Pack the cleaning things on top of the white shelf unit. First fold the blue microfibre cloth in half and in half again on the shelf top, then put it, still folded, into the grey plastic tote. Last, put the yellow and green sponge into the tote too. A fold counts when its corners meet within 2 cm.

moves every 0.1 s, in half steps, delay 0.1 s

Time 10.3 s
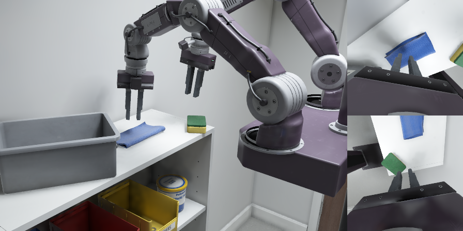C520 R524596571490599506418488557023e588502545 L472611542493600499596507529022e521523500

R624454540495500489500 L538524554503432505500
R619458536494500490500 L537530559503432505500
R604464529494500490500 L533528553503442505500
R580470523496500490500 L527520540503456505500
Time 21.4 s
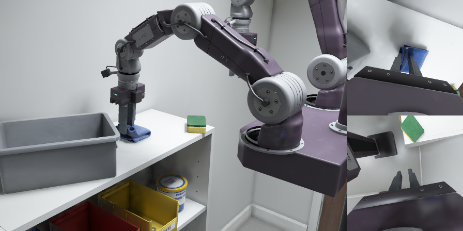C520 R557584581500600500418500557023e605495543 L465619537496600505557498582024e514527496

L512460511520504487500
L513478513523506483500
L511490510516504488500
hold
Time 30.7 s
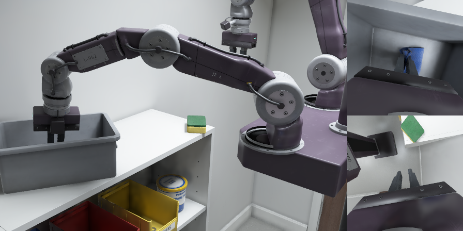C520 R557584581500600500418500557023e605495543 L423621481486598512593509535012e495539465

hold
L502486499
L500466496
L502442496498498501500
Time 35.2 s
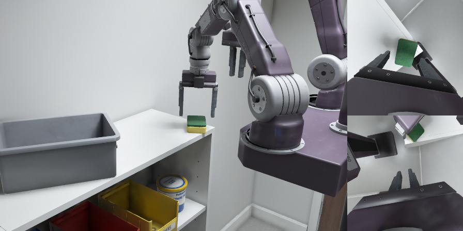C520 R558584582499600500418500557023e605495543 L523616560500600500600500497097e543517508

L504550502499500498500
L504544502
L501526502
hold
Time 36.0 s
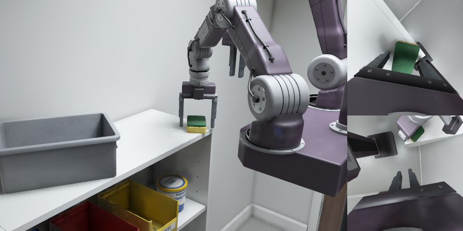C520 R558584581499600500418500557023e605495543 L523625561501600499600499497097e542521511

L501500497500500500460
L501498497500500500460
L501498497500500500460
L501498497500500500460
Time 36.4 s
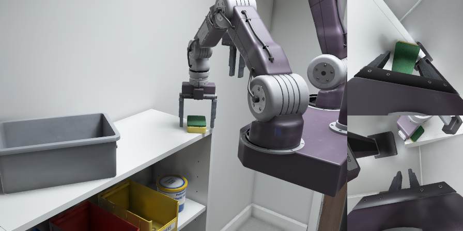C520 R558584582499600500418500557023e605495543 L523625561501600499600499497065e542521511

L501498497500500500484
hold
hold
hold
hold
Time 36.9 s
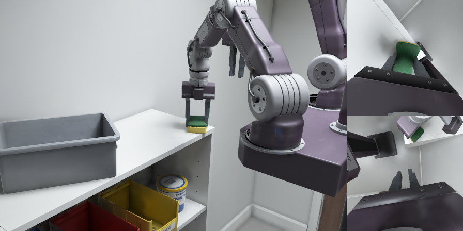C520 R558584582499600500418500557023e605495543 L523625561501600499600499497051e542521511

hold
hold
L501500497
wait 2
L489476486
L474450474501498502500
L456428459501496502500
L442422445501494502500
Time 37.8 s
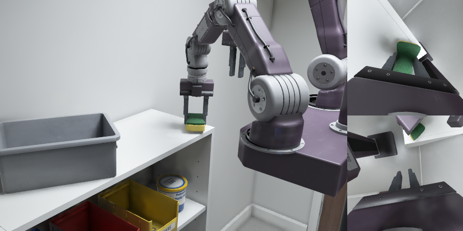C520 R558584582499600500418500557023e605495543 L520618558500600500600500498051e541516506

L424430432499492503500
L414440427499490503500
L406446422499488503500
L406448418500486504500
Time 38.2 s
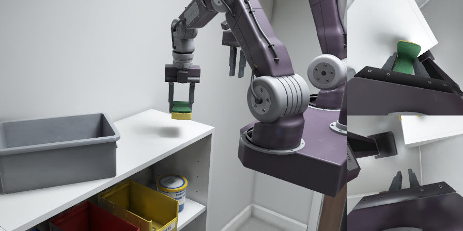C520 R558584581499600500418500557023e605496543 L504605545499600501600501504051e536509494

L407448416499486506500
L410450417499486506500
L411450419499486506500
L411454422500486507500
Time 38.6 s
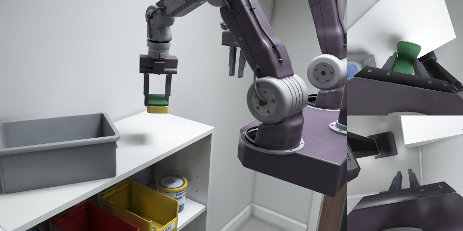C520 R557584581499600500418500557023e605495543 L484594528496600501599503514051e531506485

L406466422500488507500
L400478419501488509500
L396490417501488509500
L395496415502488511500
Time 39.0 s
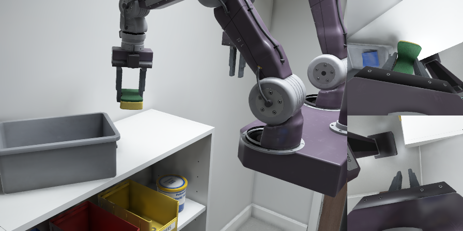C520 R557584581499600500418500557023e605495543 L464588512492600502597508523051e523508478

L393500412500488512500
L393500412501488513500
L397502411501490513500
L403502412503490512500
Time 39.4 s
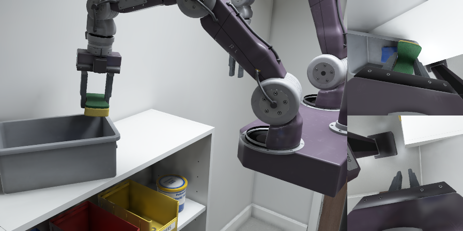C520 R557584581499600500418500557023e605495543 L442588495485599503594513531051e512515472

L417502420502490511500
L432500434501492509500
L461500461
hold
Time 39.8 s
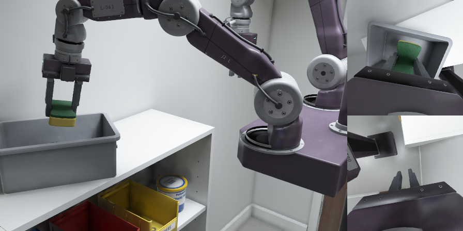C520 R557584581499600500418500557023e605495543 L426589480480598504591518536051e503524467

hold
hold
hold
hold
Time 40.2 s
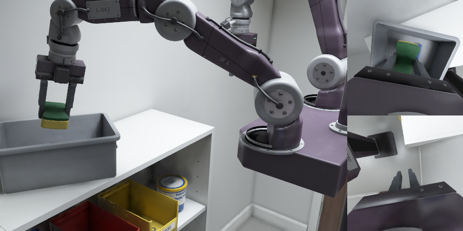C520 R557584581499600500418500557023e605495543 L426589479479598503591519536051e504523467

L500498500
L501498502
L502496503
L504496502
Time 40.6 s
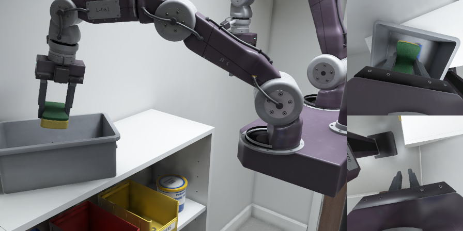C520 R557584581500600500418500557023e605495543 L425589479479598503591519536051e503524467

hold
hold
hold
L503526501498500497500
L501556502497498492500
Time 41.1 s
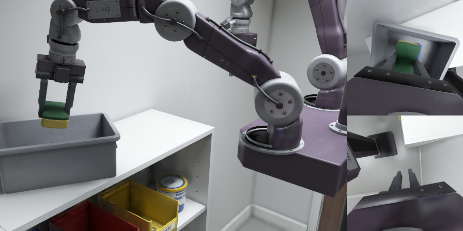C520 R557584581500600500418500557023e605495543 L425589479479598503591519536051e503525467

L501584502497498488500
L500594500497500488500
L501586497499500491500
L502566496500500496500
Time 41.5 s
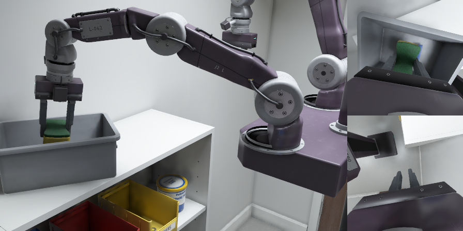C520 R557584581500600500418500557023e605495543 L425607480487599501592512537051e497536468

L504548500
L506538501
L504522502
hold
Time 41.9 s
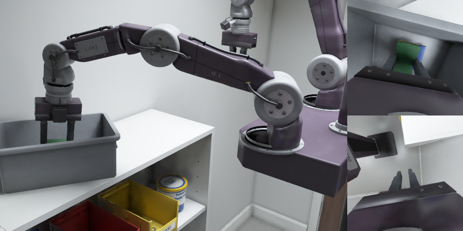C520 R557584581499600500418500557023e605495543 L425617480489599501592510537051e495539469

hold
hold
hold
hold
hold
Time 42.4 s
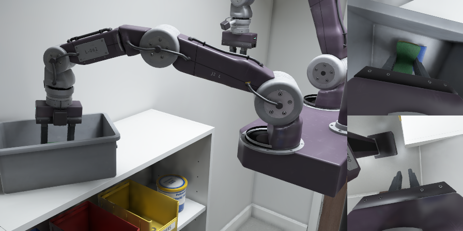C520 R557584581500600500418500557023e605495543 L425618480488599501592511537051e495539469

L504496500
hold
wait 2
L503498501500500500534
hold
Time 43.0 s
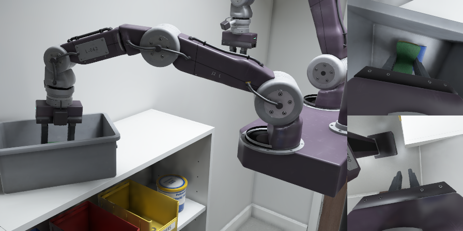C520 R557584581500600500418500557023e605495543 L425617480488599501592511537051e496539469

hold
hold
hold
hold
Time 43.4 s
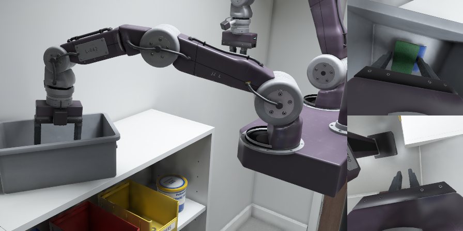C520 R557584581500600500418500557023e605495543 L425618480489599501592510537085e496539469

hold
hold
L504482500
L504456500
L504426500501502502500
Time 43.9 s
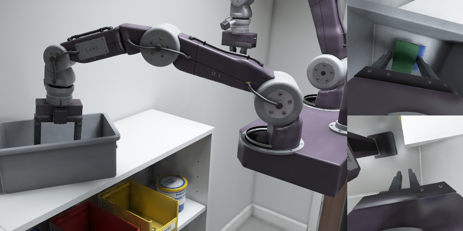C520 R557584581500600500418500557023e605495543 L425614480489599501592510537085e496537469

L504404500501502506500
L506388499502500511500
L504382500502500515500
L503394501502500515500
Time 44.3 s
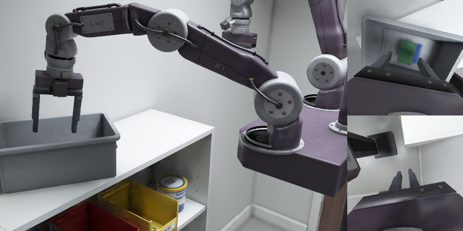C520 R557584581500600500418500557023e605495543 L425592480481598502592517536085e502526467

L501418502502500511500
L501448502501500506500
hold
L502494499
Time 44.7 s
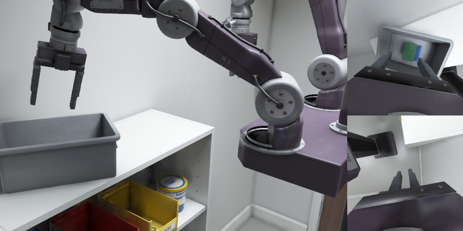C520 R557584581500600500418500557023e605496543 L425580480476597503591521536085e505522467

hold
hold
hold
hold
